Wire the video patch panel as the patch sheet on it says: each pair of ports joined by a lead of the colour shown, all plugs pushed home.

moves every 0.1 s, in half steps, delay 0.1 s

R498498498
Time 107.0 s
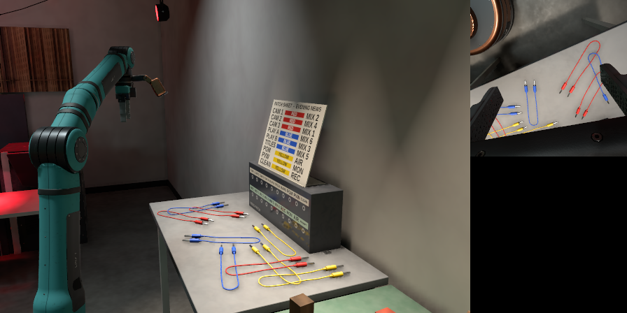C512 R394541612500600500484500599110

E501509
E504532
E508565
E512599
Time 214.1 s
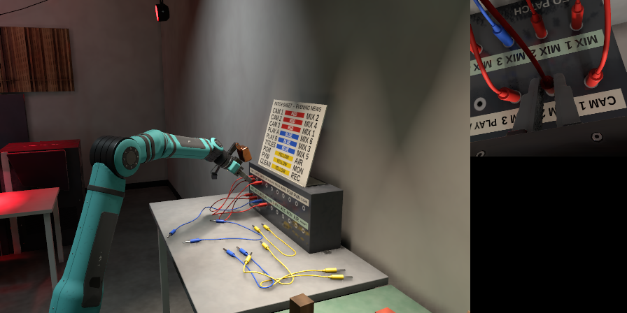C512 R515616660570566527465500594013

R524498509
hold
hold
R503498499
R497498497
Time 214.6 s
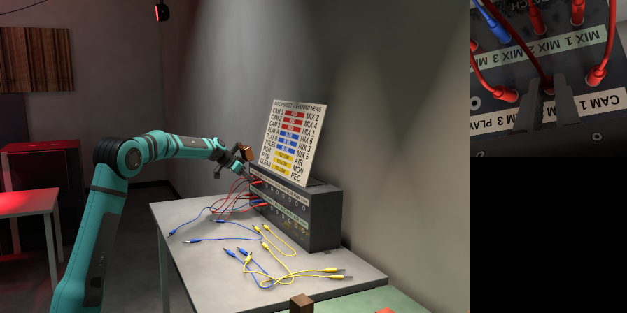C512 R518616661570566527465500594013

R495498496
hold
hold
R499496497
R499496497500500500513
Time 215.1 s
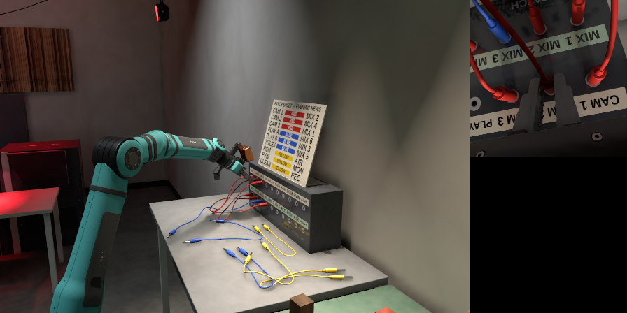C512 R518616661571565528464499593013

hold
R495492496500500500511
R488482493
R476472489500498500500
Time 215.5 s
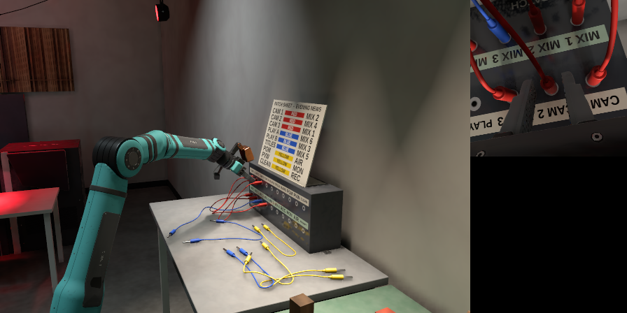C512 R518616661571565528464500593030

R463464479499490502500
R454460469499478504507
R449466456495462507500
R448472449494446508505
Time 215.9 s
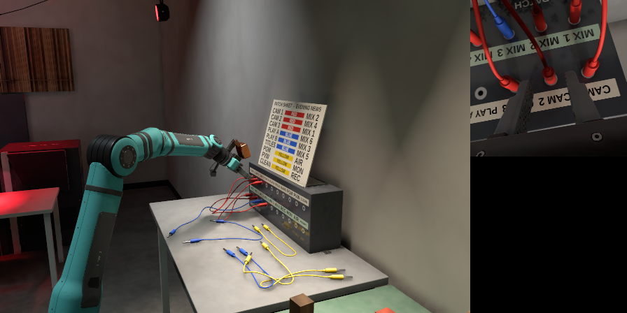C512 R514612659570565529461500592038

R452482444493438510500
R458488443494434510500
R460494444493434510506
R462494443492434509500
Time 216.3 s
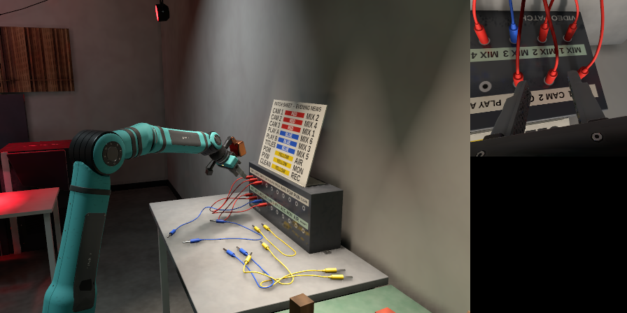C512 R504608649552571548432501573042

R461494441490432509506
R458494436489428508500
R453494433488422507504
R451500428489418505500
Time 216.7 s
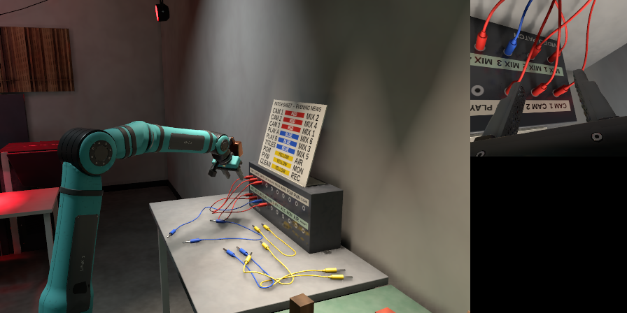C512 R498608639528576559409501542054

R450508424492416502500
R450526422498416502500
R450542422502416502500
R452554420506416504500
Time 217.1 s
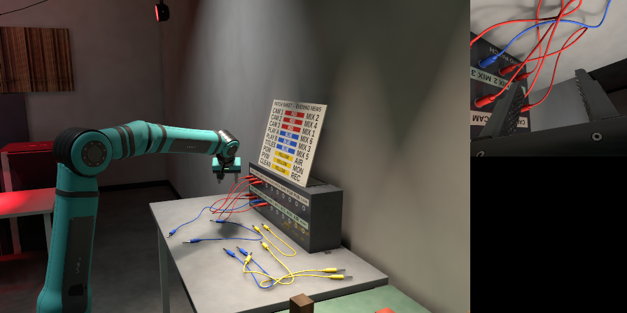C512 R490609627498579561400501495058

R451564419509416506500
R452568417510416507500
R452570416509416508500
R451572413507416511500
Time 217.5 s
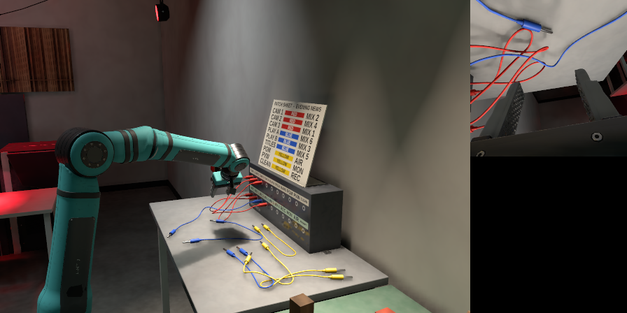C512 R482620614467576556414501449058

R453570413506416512500
R457564418506422511500
R464554426504432512500
R473542441501448509500
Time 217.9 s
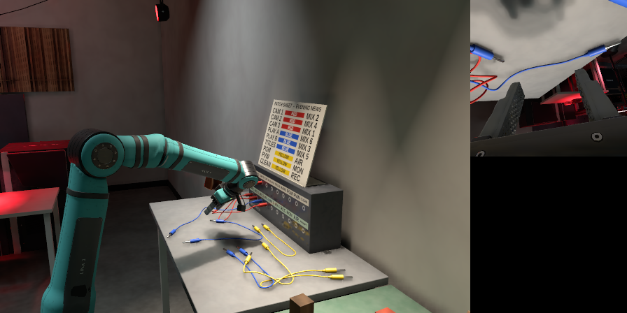C512 R474632600441571538447501415058

R481530458499462507500
R490516476
hold
hold
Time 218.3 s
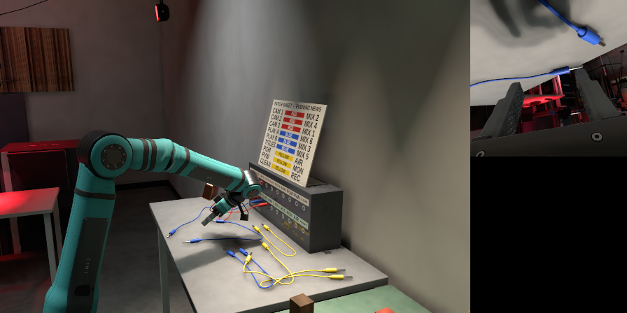C512 R471638593431569523469500405058

hold
hold
R498498494500492500500
R497500490499484498500
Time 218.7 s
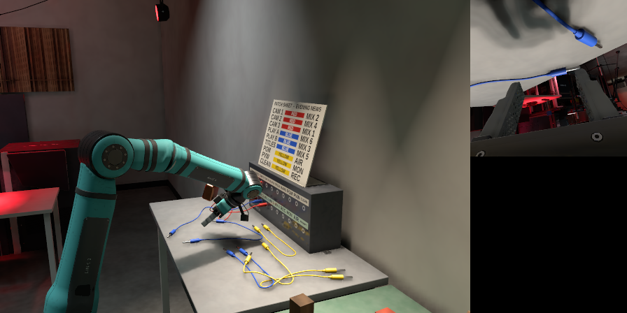C512 R471638592430568521471499404058

R497500484501472496500
R496500478500460492500
R497500470500448490500
R499500466498438490500
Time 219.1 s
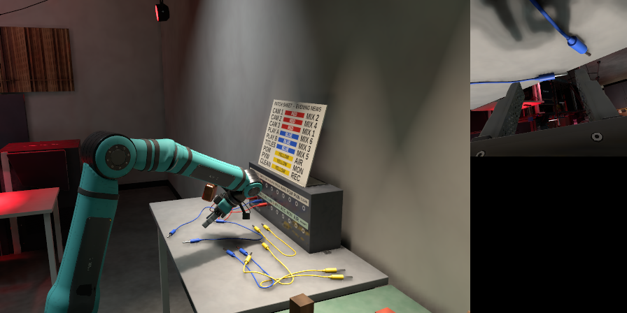C512 R471639589430570509488500401058

R499500466499438490500
R500500470500444492500
R500500478501456492500
R501500482501470496500
